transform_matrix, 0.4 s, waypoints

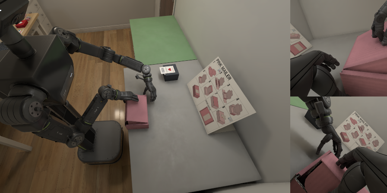R 412 45 101, 22 5 -97, 96 18 23, 66, tips 12 -7 104, 18 72 108, 4 72 106, -10 83 103, -23 84 88. L 527 94 41, -27 -46 -85, -62 76 -21, 73, tips 12 4 104, 18 -82 105, 3 -82 105, -11 -83 102, -23 -81 89. Base. Camera 503 -453 867, 1 56 -83, 100 -5 -3
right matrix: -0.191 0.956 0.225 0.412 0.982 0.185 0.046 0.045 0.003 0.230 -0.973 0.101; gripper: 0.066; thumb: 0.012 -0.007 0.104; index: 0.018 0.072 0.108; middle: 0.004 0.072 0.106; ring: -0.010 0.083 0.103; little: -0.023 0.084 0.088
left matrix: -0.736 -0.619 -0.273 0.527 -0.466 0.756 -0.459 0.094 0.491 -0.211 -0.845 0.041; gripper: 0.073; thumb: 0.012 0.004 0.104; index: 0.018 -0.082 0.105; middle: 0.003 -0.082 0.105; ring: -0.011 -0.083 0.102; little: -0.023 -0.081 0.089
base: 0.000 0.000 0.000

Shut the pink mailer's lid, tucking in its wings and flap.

right matrix: -0.190 0.963 0.193 0.410 0.982 0.187 0.036 0.044 -0.001 0.196 -0.981 0.091; gripper: 0.068; index: 0.018 0.075 0.107; middle: 0.004 0.074 0.106; ring: -0.011 0.086 0.102; little: -0.023 0.085 0.087
left matrix: -0.736 -0.620 -0.273 0.528 -0.466 0.756 -0.459 0.094 0.491 -0.210 -0.845 0.040; index: 0.017 -0.082 0.105; middle: 0.003 -0.083 0.105; ring: -0.011 -0.082 0.102; little: -0.023 -0.083 0.088
